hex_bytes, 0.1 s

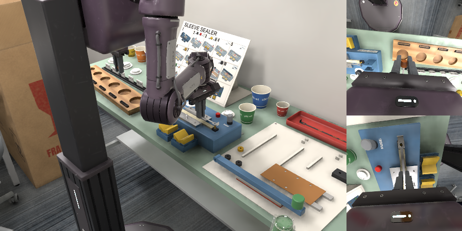R 63 687 1123, 0 100 0, -77 0 -63, 5. L -256 589 1349, 0 100 -1, -64 0 77, 17. Base. Camera 779, -3 52 85, 100 6 0

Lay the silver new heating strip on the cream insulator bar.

7FF800819800800800FF4800800800800800800FFE800800800
